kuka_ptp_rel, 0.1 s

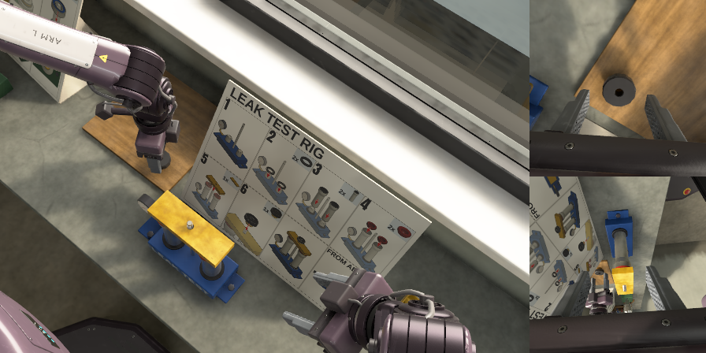R joints -6 105 21 114 -74 50 41, 398 -282 267, 1 59 -81, -100 2 0, 64. L joints 112 25 -126 95 -62 17 99, 506 134 63, 0 0 -100, 86 51 0, 64. Torso joints 693. Base. Camera 196 -275 970, 40 21 -89, 61 -79 10

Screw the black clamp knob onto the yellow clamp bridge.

R: PTP_REL {A1 -0.06, A2 0.05, A3 0.02, A4 -0.02, A5 0.06, A6 0.02, A7 0.02}
L: PTP_REL {A1 -0.46, A2 -0.06, A3 -0.18, A4 -0.29, A5 0.22, A6 -0.25, A7 -0.21}
L: GRIP(54.4)
